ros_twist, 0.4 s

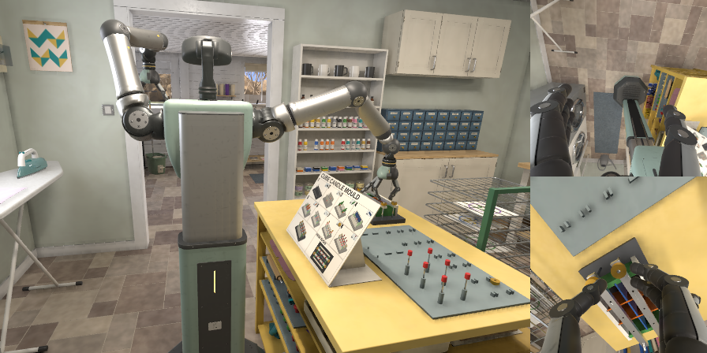R 90 -818 970, -1 0 -100, 45 89 0, 34, tips 0 -26 145, 23 25 147, 0 25 147, -23 100 132. L 508 225 1362, 0 0 -100, 0 -100 0, 126, tips 0 76 145, 23 -74 147, 0 -74 147, -23 -74 147. Base. Camera -1130 69 1432, 93 -24 -26, -24 -97 3

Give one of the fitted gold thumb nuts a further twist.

right_twist: {linear: {x: -0.005, y: 0.004, z: -0.049}, angular: {x: 0.05, y: -0.05, z: 0.00}}
right_gripper: {position: 0.034}
right_thumb: {thumb_x: 0.000, thumb_y: 0.000, thumb_z: 0.000}
right_index: {index_x: 0.000, index_y: 0.000, index_z: 0.000}
right_middle: {middle_x: 0.000, middle_y: 0.000, middle_z: 0.000}
right_ring: {ring_x: 0.000, ring_y: 0.000, ring_z: 0.000}
left_twist: {linear: {x: 0.000, y: 0.000, z: 0.000}, angular: {x: 0.00, y: 0.00, z: 0.00}}
left_gripper: {position: 0.126}
left_thumb: {thumb_x: 0.000, thumb_y: 0.000, thumb_z: 0.000}
left_index: {index_x: 0.000, index_y: 0.000, index_z: 0.000}
left_middle: {middle_x: 0.000, middle_y: 0.000, middle_z: 0.000}
left_ring: {ring_x: 0.000, ring_y: 0.000, ring_z: 0.000}
cmd_vel: {linear: {x: 0.000, y: 0.000}, angular: {z: 0.000}}
